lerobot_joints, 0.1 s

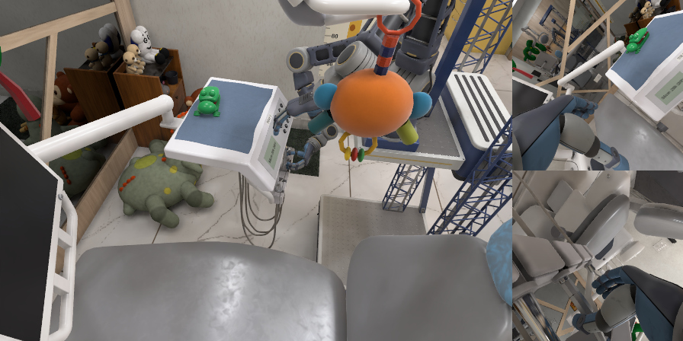R joints 19 107 20 116 -58 -78 -143, 524 73 793, 96 25 -14, -28 94 -19, 47, tips 15 5 104, 18 65 105, 4 64 105, -11 64 102. L joints 51 4 -4 124 50 40 -91, 501 395 1233, 0 0 -100, -100 0 0, 81, tips 13 10 103, 18 -89 104, 3 -89 105, -11 -90 102. Torso joints 691. Camera 502 1034 1752, 11 -68 -73, -99 -17 0
{"right_j1.pos": 18.5, "right_j2.pos": 107.3, "right_j3.pos": 19.8, "right_j4.pos": 116.5, "right_j5.pos": -57.7, "right_j6.pos": -77.9, "right_j7.pos": -143.1, "right_grip.pos": 58, "right_thumb_x.pos": 15.1, "right_thumb_y.pos": 4.5, "right_thumb_z.pos": 103.7, "right_index_x.pos": 18.1, "right_index_y.pos": 64.7, "right_index_z.pos": 104.9, "right_middle_x.pos": 3.5, "right_middle_y.pos": 63.7, "right_middle_z.pos": 105.1, "right_ring_x.pos": -10.9, "right_ring_y.pos": 63.8, "right_ring_z.pos": 102.0, "left_j1.pos": 51.1, "left_j2.pos": 3.6, "left_j3.pos": -3.7, "left_j4.pos": 124.3, "left_j5.pos": 49.9, "left_j6.pos": 40.3, "left_j7.pos": -90.5, "left_grip.pos": 100, "left_thumb_x.pos": 12.6, "left_thumb_y.pos": 10.3, "left_thumb_z.pos": 103.3, "left_index_x.pos": 17.8, "left_index_y.pos": -89.0, "left_index_z.pos": 104.3, "left_middle_x.pos": 3.4, "left_middle_y.pos": -89.5, "left_middle_z.pos": 105.3, "left_ring_x.pos": -10.6, "left_ring_y.pos": -90.1, "left_ring_z.pos": 102.1, "t1.pos": 691.4}

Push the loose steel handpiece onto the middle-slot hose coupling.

{"right_j1.pos": 18.5, "right_j2.pos": 107.7, "right_j3.pos": 19.6, "right_j4.pos": 115.9, "right_j5.pos": -58.1, "right_j6.pos": -78.0, "right_j7.pos": -142.8, "right_grip.pos": 46, "right_thumb_x.pos": 12.4, "right_thumb_y.pos": 14.0, "right_thumb_z.pos": 104.2, "right_index_x.pos": 18.0, "right_index_y.pos": 64.4, "right_index_z.pos": 104.8, "right_middle_x.pos": 3.6, "right_middle_y.pos": 63.6, "right_middle_z.pos": 105.2, "right_ring_x.pos": -10.5, "right_ring_y.pos": 63.2, "right_ring_z.pos": 102.5, "left_j1.pos": 51.1, "left_j2.pos": 3.6, "left_j3.pos": -3.7, "left_j4.pos": 124.3, "left_j5.pos": 49.9, "left_j6.pos": 40.3, "left_j7.pos": -90.6, "left_grip.pos": 100, "left_thumb_x.pos": 12.6, "left_thumb_y.pos": 10.3, "left_thumb_z.pos": 103.3, "left_index_x.pos": 17.8, "left_index_y.pos": -89.0, "left_index_z.pos": 104.3, "left_middle_x.pos": 3.4, "left_middle_y.pos": -89.5, "left_middle_z.pos": 105.3, "left_ring_x.pos": -10.6, "left_ring_y.pos": -90.1, "left_ring_z.pos": 102.1, "t1.pos": 691.4}
